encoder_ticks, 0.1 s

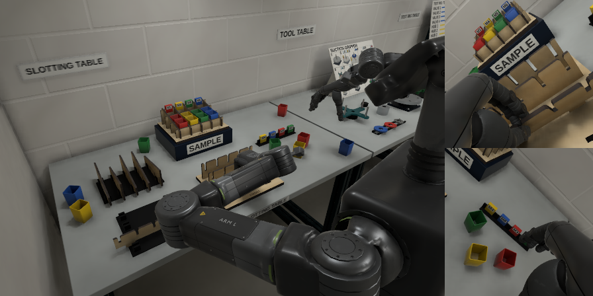R joints 7 112 14 120 95 -61 38, 425 -365 204, 0 0 -100, 100 0 0, 96, tips 15 -12 123, 21 106 124, 4 106 125, -13 107 122, -28 104 102. L joints 83 19 -86 117 24 -93 85, 485 -29 57, 31 -4 -95, -94 13 -31, 0, tips 15 -39 124, 23 -54 125, 7 -54 125, -10 -42 56, -22 -42 51. Torso joints 228. Base. Camera -41 518 634, 65 -55 -53, -65 -76 -1
2132,3321,2206,3409,3130,1351,2477,96,15,-12,123,21,106,124,4,106,125,-13,107,122,-28,104,102,2994,2263,1070,3385,2320,989,3021,0,15,-39,124,23,-54,125,7,-54,125,-10,-42,56,-22,-42,51,228,0,0,2048

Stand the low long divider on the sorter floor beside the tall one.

2132,3322,2206,3409,3130,1352,2477,96,15,-12,123,21,106,124,4,106,125,-13,107,122,-28,104,102,2999,2260,1082,3366,2361,994,3005,0,18,-60,115,21,-43,121,5,-43,119,-10,-42,57,-21,-41,51,228,0,0,2048
